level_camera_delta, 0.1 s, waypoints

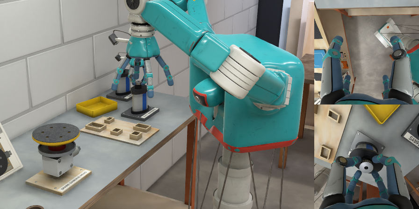R -75 650 1966, 0 100 -1, 69 1 73, 40, tips 0 -26 123, 27 0 123, 0 27 123, -27 0 123. L -32 383 1139, 0 100 0, -28 0 96, 126, tips 0 73 123, 73 0 123, 0 -73 123, -73 0 123. Base. Camera 801, 0 36 93, 100 -1 0

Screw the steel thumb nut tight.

R499501500501400500501t500500500i501500500m500500500r500500499 L500499500 B501500500
